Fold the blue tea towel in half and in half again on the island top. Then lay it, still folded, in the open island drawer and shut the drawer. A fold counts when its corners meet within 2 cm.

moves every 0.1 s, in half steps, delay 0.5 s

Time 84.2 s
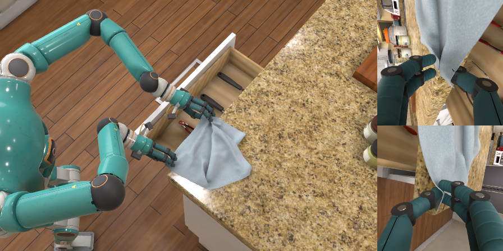C564 R481841381581553475550415481000t500495647i512506647m488506648e445772333 L513844424585541466462591515008t500512646i512487647m488488647e415811499

L500502500t500497499i500508499
Lt500487494i500510496m500511495
Lt500479488i500516492m500517491
Lt500472483i500521488m500522488
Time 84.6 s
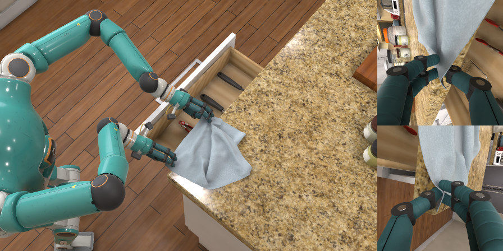C564 R481841381581553475550415481000t500495647i512506647m488506648e445772333 L513845424585541466462591515000t500506646i512492647m488493648e414812499

Lt500473484
hold
Li500520489
hold
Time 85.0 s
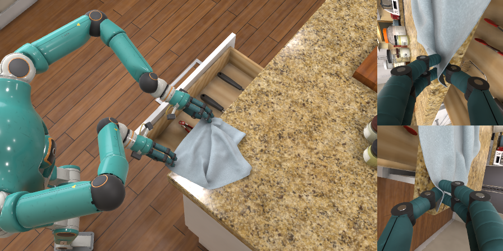C564 R481841381581553475550415481000t500495647i512506647m488506648e445772333 L513845424585541465462591515000t500507648i512494649m488495649e414813499

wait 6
R498488502 L502484498
R496476504 L506468496
R496464502 L508454494
R500454498502498502500 L510448491500498504500
R510438491504496506500e484456465 L515434487501496510500
R517424485505496510500 L519420483501492516500
R521412481507494512500 L521410479501488522500
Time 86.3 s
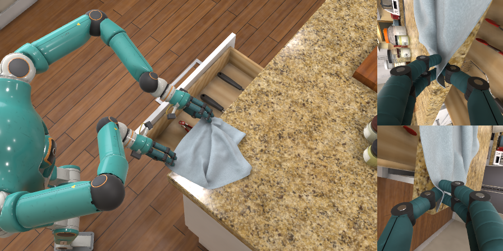C564 R481840382581553475550415481000t500495647i512506647m488506648e445772333 L513843424585541466462591515000t500506647i512494648m488495648e414812499

R525406477507494514500 L523406479501488526500
R527404474505496514500e471460440 L523406479501490522500
R525408477505496510500e471464452 L523406479501490518500
R523410479504496508500e474470461 L523408479501492514500
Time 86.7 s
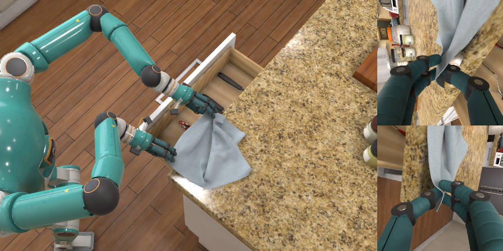C564 R482828381580556477552417480000t500495647i512506647m488506648e442765328 L516830422583545468458589514000t500506647i512494648m488496648e417803497

R525410479502498506500e476474471 L523408479501494510500
R525410479502498504500e479478479 L523412479500494508500
R525412479500498504500e479478483 L525410479500494506500
R525414479500498504500e481480491 L525414479502496506500
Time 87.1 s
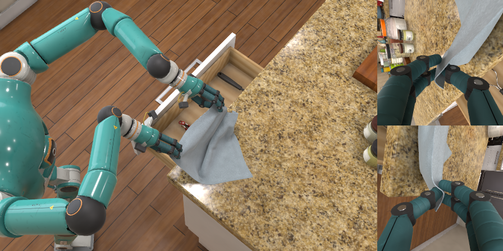C564 R487808376575564483561424479000t500495647i512506647m488506648e437756314 L521810417577558474442581510000t500506647i512494648m488496648e424788487

R527420476e486484495 L527418476
R529426474e488486497 L529424474500498500500
R529430472500500500500e490486499 L531430474498498494500
R532434470e492490502 L531436474495498486500
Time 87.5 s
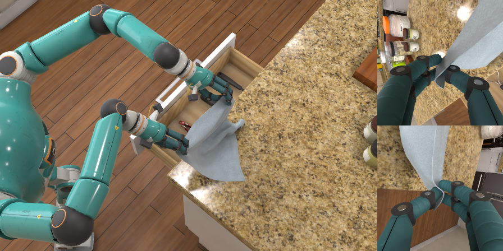C564 R492788371572568486565427479000t500495647i512506647m488506648e432750307 L526790413573565478435576507000t500505647i512494648m488496648e429777474

R534438470e492490504 L530438470495498478500
R534452470t500515493i500489495m500487495 L532454470492498472500
R532464470t500514494i500490496m500488495 L532464470492500470500
R531484472 L529486474493500476500
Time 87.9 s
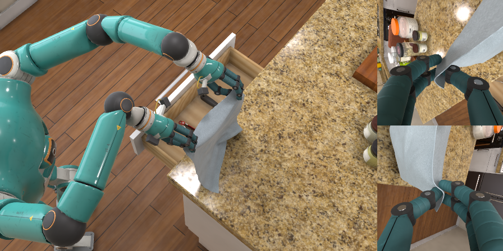C564 R498771366571569487566428479000t500495647i512506647m488506648e428746306 L531773407572566478433574507000t500505647i512494648m488496648e432767457

R529494474t500514493 L527498474493500480500
R527500476i500490495 L525502477495500480500
R523500481 L521502479495500482500
R513500489 L511502487
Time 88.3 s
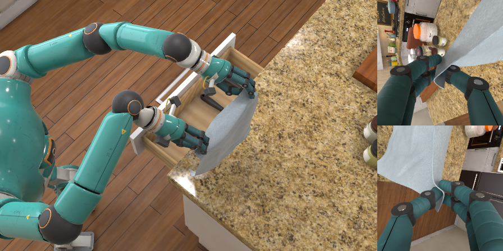C564 R505759359571569487567428479000t500495647i512506647m488506648e427744307 L539761401582553476446584503000t500505647i512494648m488496648e432763446

hold
L500498502500500498500
R500500500
hold
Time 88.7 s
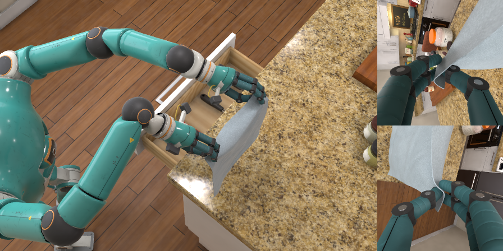C564 R511757354571569487566428479000t500496647i512506648m488506648e428745306 L544760395589539475460592499000t500505647i512494648m488496648e433766445

hold
hold
L500500500
hold
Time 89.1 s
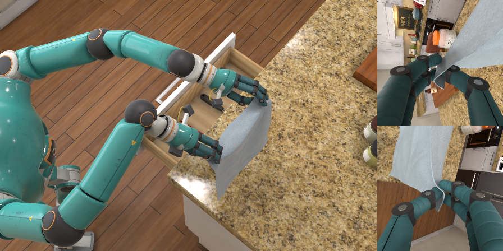C564 R512757353571569487566428479000t500496647i512506647m488506648e428746306 L545760394590536474463593498000t500505647i512494648m488496648e434767444

hold
hold
hold
hold
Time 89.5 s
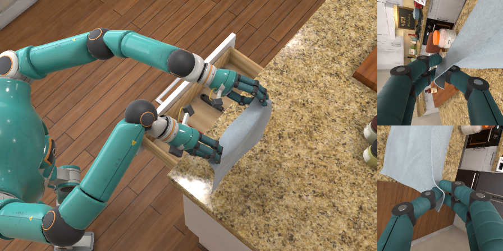C564 R512757353571569487566428479000t500496647i512506647m488506648e428746306 L546760394590536474463593498000t500505647i512494648m488496648e434767444

hold
hold
hold
hold
